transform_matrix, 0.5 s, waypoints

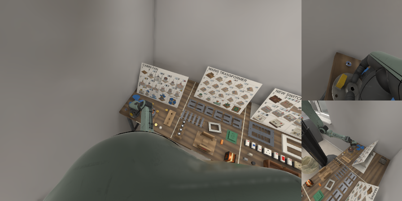R 617 -31 21, -4 10 -99, 91 42 0, 12, tips 23 34 129, 24 77 131, 8 54 76, -14 52 67. Base. Head -17 57. Camera 96 -21 1001, 52 -16 -84, -30 -95 0
matrix: -0.414 0.909 -0.043 0.617 0.904 0.417 0.100 -0.031 0.109 0.002 -0.994 0.021; gripper: 0.012; thumb: 0.023 0.034 0.129; index: 0.024 0.077 0.131; middle: 0.008 0.054 0.076; ring: -0.014 0.052 0.067
base: 0.000 0.000 0.000
head: -0.302 1.001

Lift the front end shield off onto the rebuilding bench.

matrix: -0.414 0.909 -0.043 0.618 0.904 0.416 0.100 -0.032 0.109 0.003 -0.994 0.006; gripper: 0.000; thumb: 0.024 0.049 0.122; index: 0.027 0.061 0.123; middle: 0.008 0.053 0.076
